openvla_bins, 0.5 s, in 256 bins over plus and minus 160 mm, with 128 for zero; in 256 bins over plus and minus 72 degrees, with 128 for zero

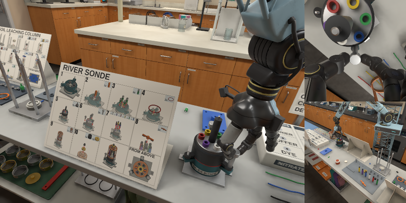R 229 134 485, -6 85 52, 90 -18 40, 19, tips 0 -22 175, 30 104 172, 0 20 178, -30 104 171. Base. Camera 480, 6 -86 -51

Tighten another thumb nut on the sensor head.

128 128 128 126 165 151 6 128 128 128 128 126 129 128 128 128 128 123 130 128 128 128
